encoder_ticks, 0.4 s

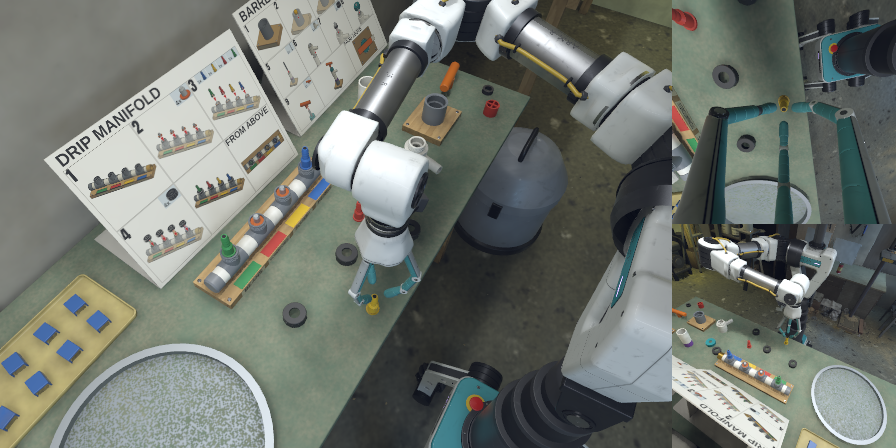R joints 103 21 -97 116 -86 83 136, 361 35 77, 0 0 -100, -74 67 0, 27, tips 0 -19 199, 17 10 199, -17 10 200. Torso joints 279. Base. Camera 223 403 827, 29 -49 -82, -85 -52 1
3222,2290,940,3367,1074,2992,3594,27,0,-19,199,17,10,199,-17,10,200,279,0,0,2048

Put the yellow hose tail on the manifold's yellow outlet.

3195,2283,918,3361,1038,2974,3597,27,0,-19,199,17,10,199,-18,10,200,279,0,0,2048
